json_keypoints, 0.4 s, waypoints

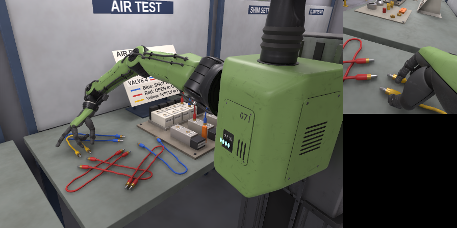R 341 -594 886, -9 38 -92, 97 23 0, 8, tips 19 27 125, 21 67 126, 6 33 91, -18 145 97. Base. Camera 409 287 1361, -42 -82 -39, -89 45 0
{"arm": {"points": [351.2, -640.2, 996.0, 327.1, -597.6, 885.5, 354.5, -591.1, 885.6], "thumb": [19.2, 27.3, 124.6], "index": [20.6, 67.3, 125.9], "middle": [5.7, 33.5, 91.5], "ring": [-17.5, 144.8, 97.2]}, "base": [0.0, 0.0, 0.000]}

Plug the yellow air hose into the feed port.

{"arm": {"points": [350.8, -636.5, 981.3, 328.2, -597.9, 869.1, 355.2, -592.1, 869.0], "thumb": [19.4, 27.7, 124.3], "index": [20.6, 67.4, 125.9], "middle": [5.7, 33.4, 91.5], "ring": [-17.4, 144.8, 97.0]}}
